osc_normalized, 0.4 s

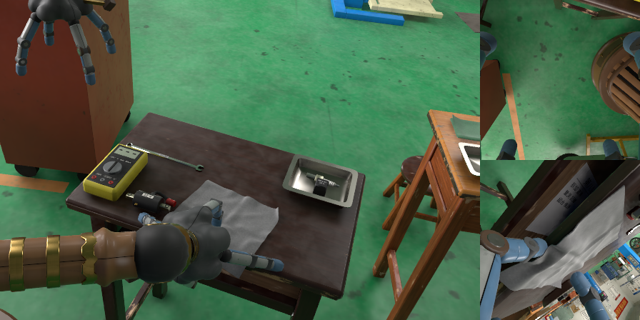R 604 -327 769, 63 36 -69, 60 34 73, 50, tips 0 -36 178, 140 0 163, 0 34 177, -140 0 163. L 588 215 921, 0 0 -100, 0 -100 0, 195, tips 0 110 179, 110 0 179, 0 -110 179, -110 0 179. Camera 212 -771 1460, 55 55 -63, 76 -65 10

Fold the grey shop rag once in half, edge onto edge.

[-0.057, -0.029, -0.011, 0.000, 0.000, 0.000, 0.79, 0.000, 0.104, 0.000, 0.000, 0.000, 0.000, 0.000, -0.105, -0.001, 0.000, 0.000, 0.000, 0.000, 0.000, 0.000, 0.000, 0.000, 0.000, -1.00, 0.000, 0.000, 0.000, 0.000, 0.000, 0.000, 0.000, 0.000, 0.000, 0.000, 0.000, 0.000]
